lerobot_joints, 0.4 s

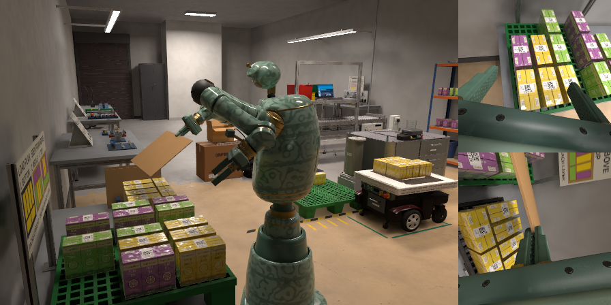R joints 83 41 -70 118 -147 69 -70, 548 -52 537, 63 53 -57, 43 37 82, 3. L joints 129 26 88 135 55 131 -17, 219 559 514, 74 16 -66, 21 -98 0, 110. Torso joints 323. Base. Camera -11 1623 838, 17 -96 -22, -99 -17 0
{"right_j1.pos": 82.5, "right_j2.pos": 40.7, "right_j3.pos": -69.5, "right_j4.pos": 117.9, "right_j5.pos": -147.0, "right_j6.pos": 69.1, "right_j7.pos": -69.7, "right_grip.pos": 3, "left_j1.pos": 129.0, "left_j2.pos": 26.2, "left_j3.pos": 88.0, "left_j4.pos": 135.0, "left_j5.pos": 55.4, "left_j6.pos": 131.1, "left_j7.pos": -17.5, "left_grip.pos": 100, "t1.pos": 322.6, "forward.pos": 0.0, "left.pos": 0.0, "turn_left.pos": 0.0}

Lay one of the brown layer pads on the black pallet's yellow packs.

{"right_j1.pos": 82.5, "right_j2.pos": 40.6, "right_j3.pos": -69.6, "right_j4.pos": 117.6, "right_j5.pos": -147.0, "right_j6.pos": 69.0, "right_j7.pos": -69.7, "right_grip.pos": 0, "left_j1.pos": 128.8, "left_j2.pos": 26.1, "left_j3.pos": 88.2, "left_j4.pos": 135.0, "left_j5.pos": 55.6, "left_j6.pos": 131.1, "left_j7.pos": -17.3, "left_grip.pos": 100, "t1.pos": 322.6, "forward.pos": -32.8, "left.pos": 12.3, "turn_left.pos": -7.5}
